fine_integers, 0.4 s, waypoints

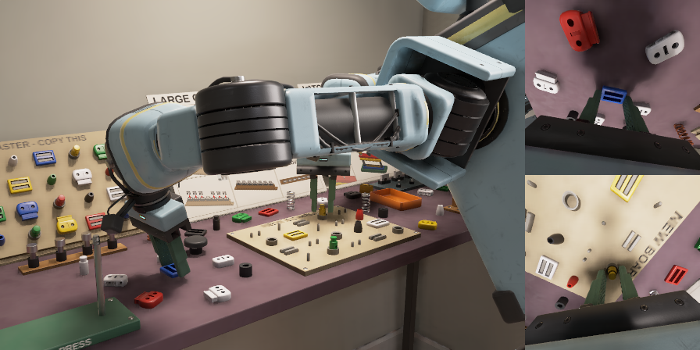R 409 54 39, 0 0 -100, 84 55 0, 24. L 439 444 24, -3 -29 -96, 99 -13 0, 39. Base. Camera -251 1017 397, 63 -73 -24, -76 -65 0
40912,5411,3898,14956,27623,66,2379,43879,44429,2355,21971,19303,-3262,3897,0,0,0

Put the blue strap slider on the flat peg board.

40905,4258,7884,14956,27619,73,2378,43855,43506,8079,21971,19303,-3275,3008,-21,-7,1
